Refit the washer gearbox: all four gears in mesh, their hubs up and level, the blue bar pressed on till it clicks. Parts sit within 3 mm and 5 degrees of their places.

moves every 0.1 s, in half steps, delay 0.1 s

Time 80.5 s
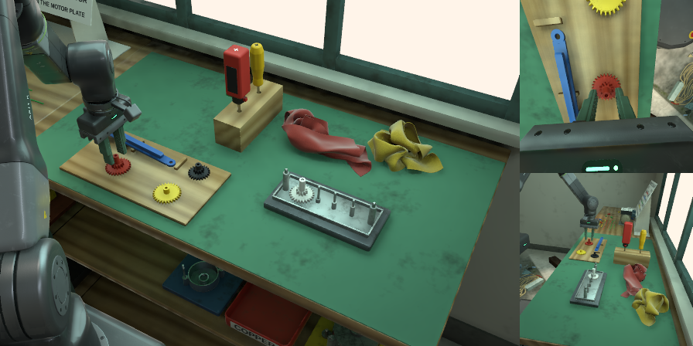C543 R424694479500600500449500414024e416559429

R500504497
hold
hold
R500498497500500500476
hold
hold
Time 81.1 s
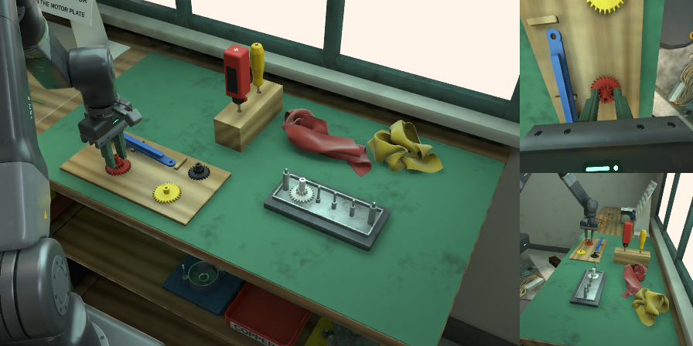C543 R424696479500600500449500414024e416559429

hold
hold
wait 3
R503490497
R503480497
R509466495
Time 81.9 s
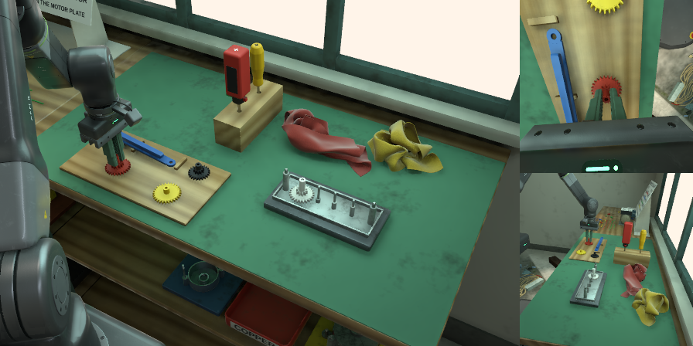C543 R424694479500600500449500414011e416558428

R519454491
R536444486
R552442483500502500500
R568444479
R578450476
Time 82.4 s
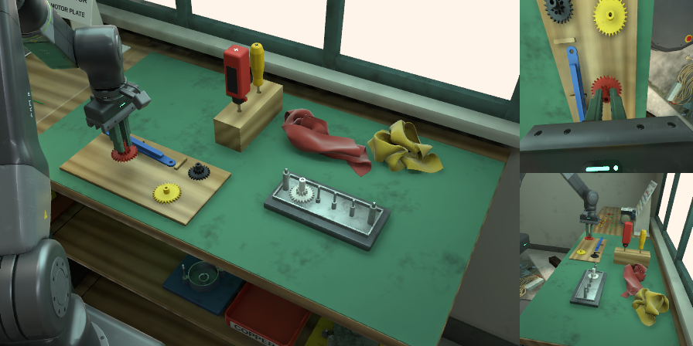C543 R434681476500600500448500414011e423549418

R585458474
R586466473500502500500
R586472473
R586474473
R588476475
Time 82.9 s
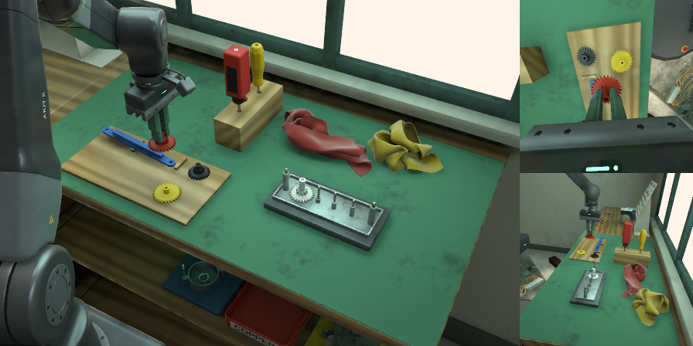C543 R457671470499600500447500415011e436544411

R589478473
R588484472499502499500
R588486472
R589490473
R588494475501502499500
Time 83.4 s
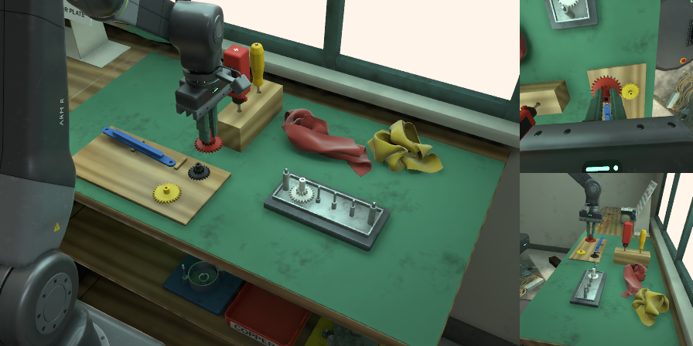C543 R482667463499600500447499415011e447543407

R585496474
R583496476
R586500476
R589504476499502499500
R588510475
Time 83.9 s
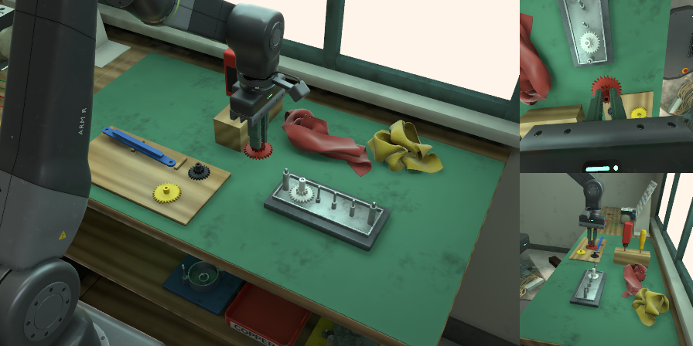C543 R503666457500600500446500416011e457545406

R586514476
R583524476501502499500
R573534477
R549542483
R527544491
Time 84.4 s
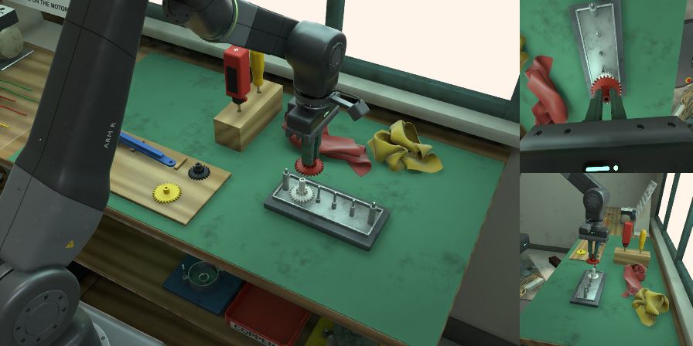C543 R528673450500600500444500417011e474554408

R510534496
R503520497
R499508499
hold
hold
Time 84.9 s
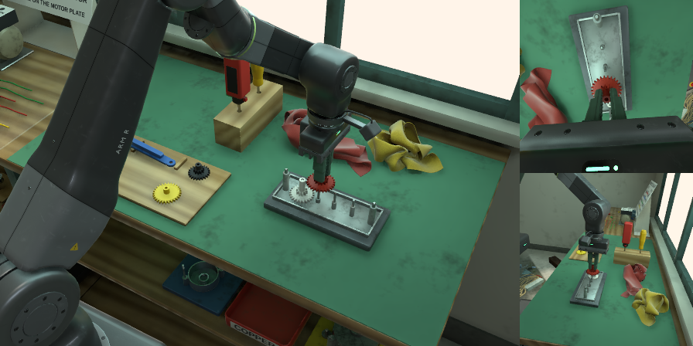C543 R531680450500600500445500417011e476557410

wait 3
R496498498
hold
R497498500
hold
hold
R497502497
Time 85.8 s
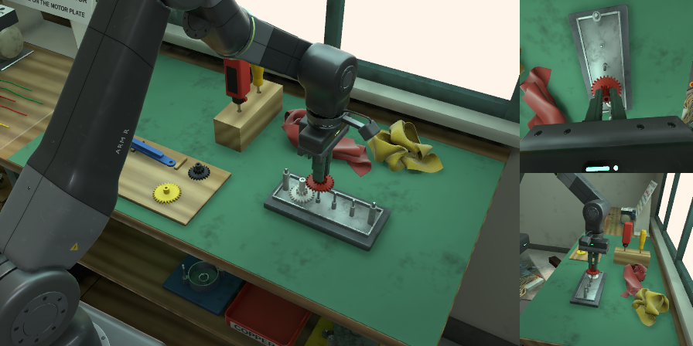C543 R530680450500600500445500417011e476557410

R497504497500502500500
R497506497
R497504497
hold
hold
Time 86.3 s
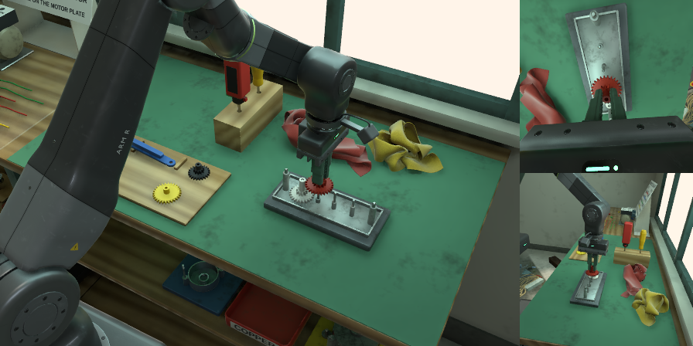C543 R530682449500600500444500417011e476558411

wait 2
R499500499
R499504499
R496506498
R496508498
R497510500
R499510499
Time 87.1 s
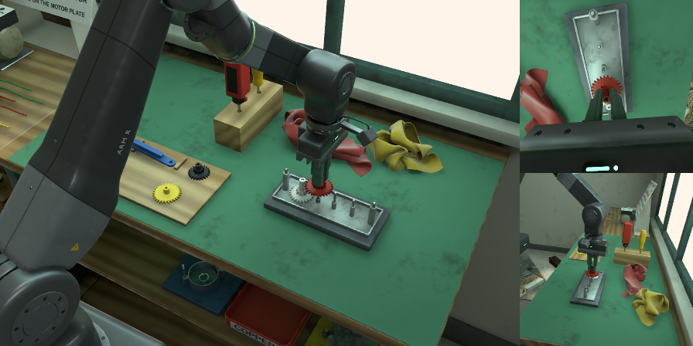C543 R530684449500600500444500417011e477559412

R499508499
R499508499
R499508499
R497508500
R497508500
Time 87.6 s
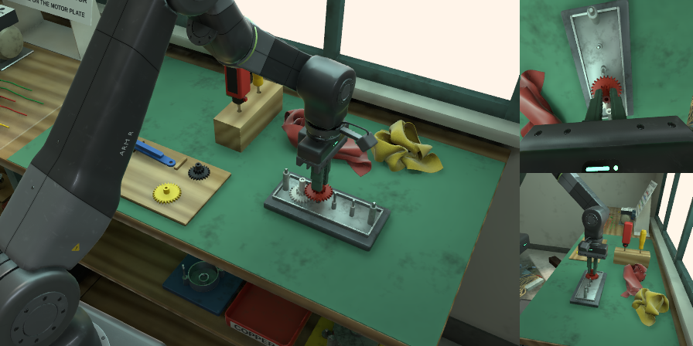C543 R530687449500600500444500417011e478560413

R499508499
R497510497
R497510497
R499508499
R499506499
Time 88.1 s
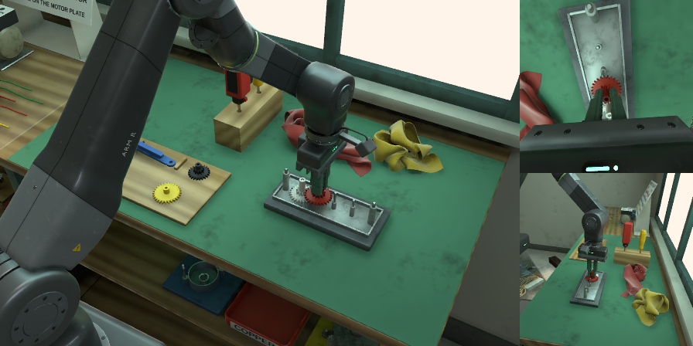C543 R530689449500600500444500417011e479562414

R499506499
R499504499
hold
hold
R499498499
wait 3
R499498499500500500519
hold
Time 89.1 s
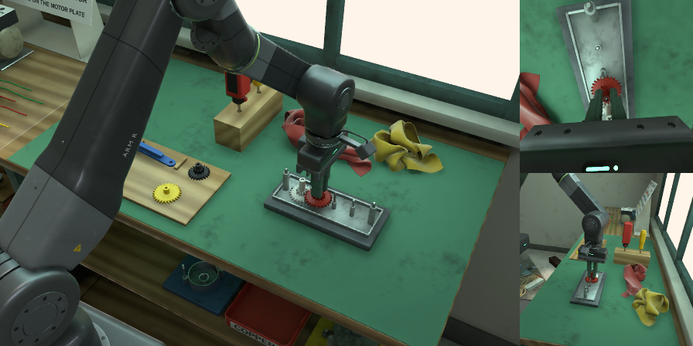C543 R530690449500600500444500417011e479562414

hold
hold
hold
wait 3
R497494500
R494486500
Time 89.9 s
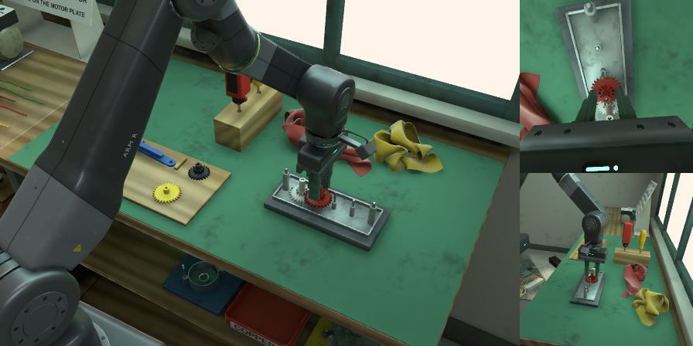C543 R530690449500600500444500417030e479562414

R489470502
R481456506500498500500
R464450514
R445452520
R431460525500498500500
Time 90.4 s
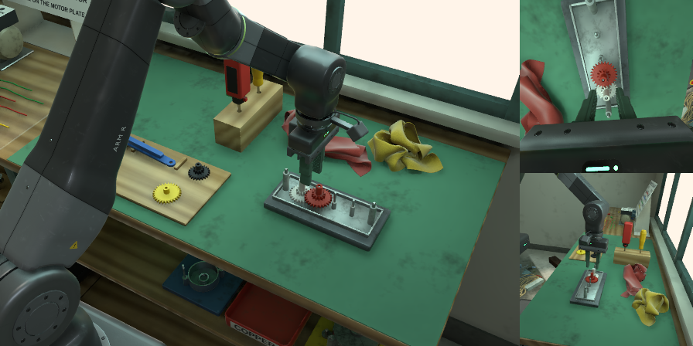C543 R522679452500600500445500417030e471555411

R424470529
R421480529500498500500
R419486530
R419494530500498500500
R419500530
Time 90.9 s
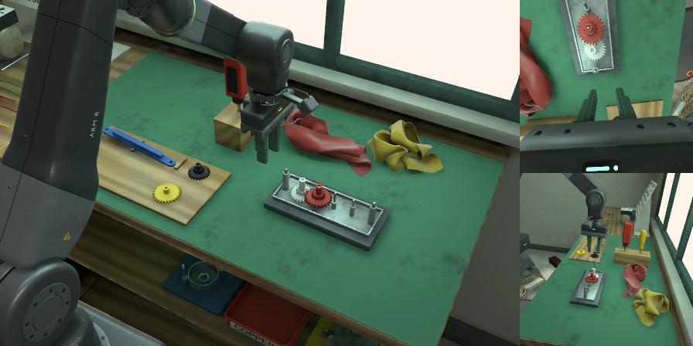C543 R503674460501600500446500416030e460550411

R421506531501498501500
R421512531
R421520529499498501500
R422526527500496500500
R429536526
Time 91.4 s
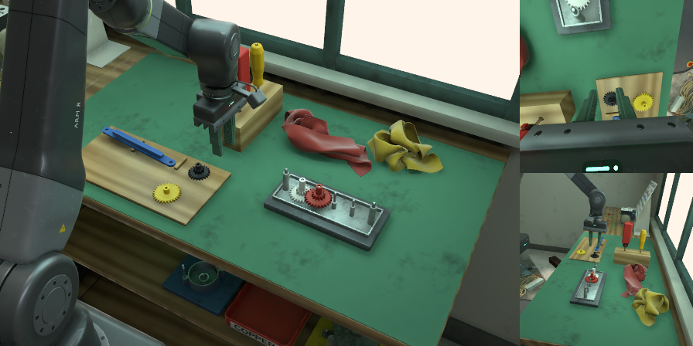C543 R479679469500600500448500415030e447550418

R439544522501498501500
R457546515
R474542510
R487530504
R494518500
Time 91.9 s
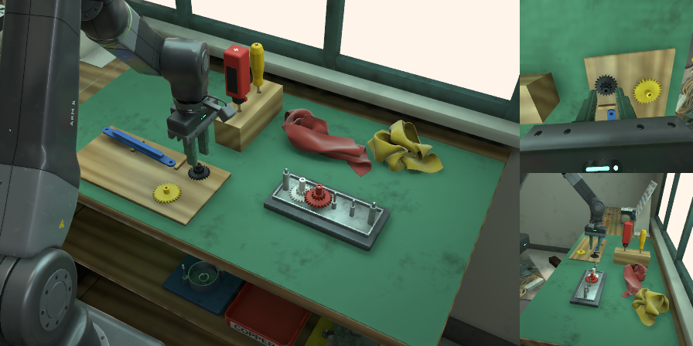C543 R469690474500600500449500414030e442557426

hold
hold
R501498499
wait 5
R500500497
hold
hold
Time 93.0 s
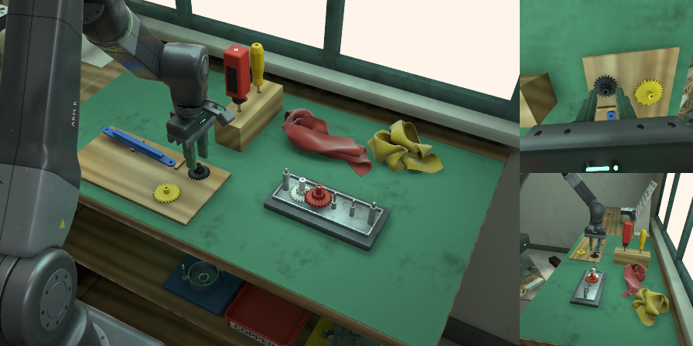C543 R468692474500600500449500414030e442557426

R501498499
R501500499
R500504500
R499510499500500500495
R499518499
R499518499500500500493
R500512500
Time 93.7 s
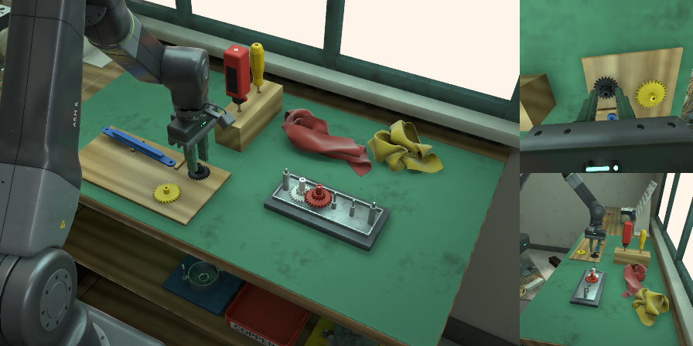C543 R468695474500600500449500414023e443559429

R500506500
hold
hold
R500498497500500500476
hold
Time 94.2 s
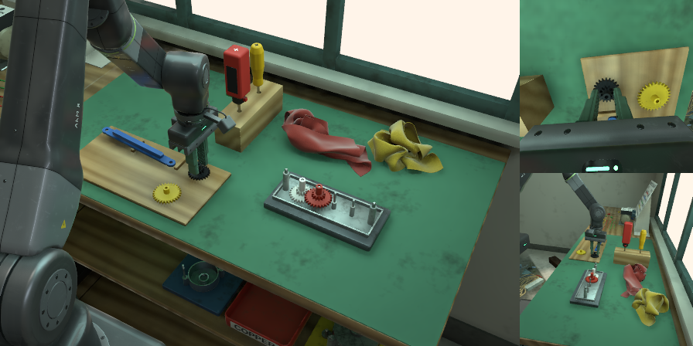C543 R468696474500600500449500414014e443560429

hold
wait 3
R500492500
R501482499
R506468495
R513456491
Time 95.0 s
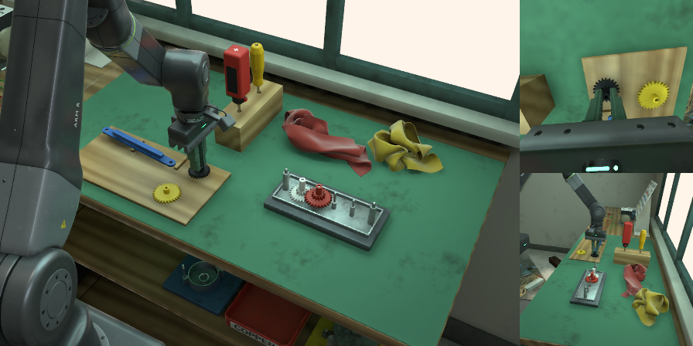C543 R469694474500600500449500414011e443558427

R526444487500502500500
R539436481500504500500
R557440473
R568448468500502500500
R575460467500504500500
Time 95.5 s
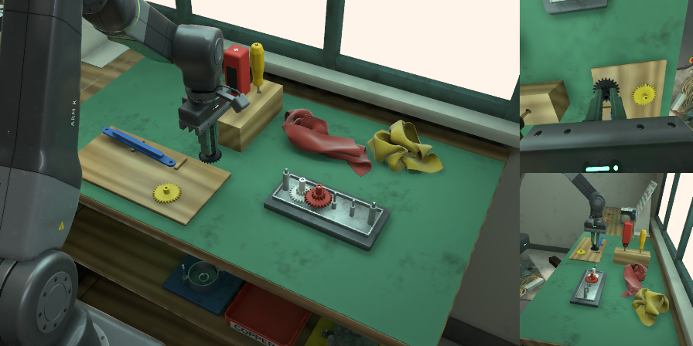C543 R480679469500600500447500415011e448549416

R575466467
R577474466499502499500
R580478466499504499500
R581484464
R581486464500502500500
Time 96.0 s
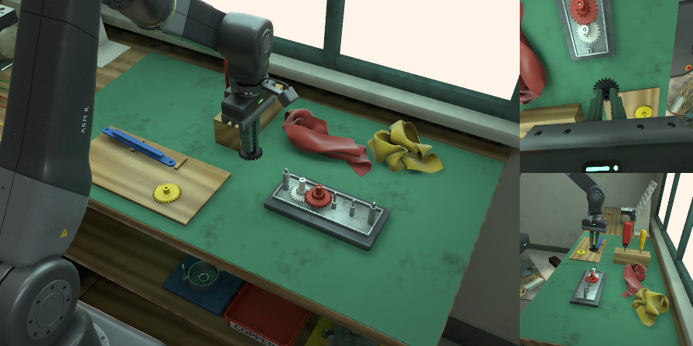C543 R501671460500600500444500417011e458548409

R580490463500504500500
R580494463
R581502464499502499500
R582510466499502499500
R578520467501504499500
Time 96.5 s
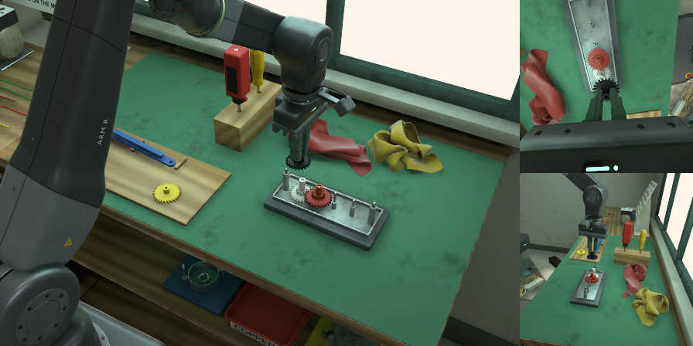C543 R524670451499600500442499418011e471552407

R569530469501504499500
R546538480
R523540490
R506530495499502499500
R499518496
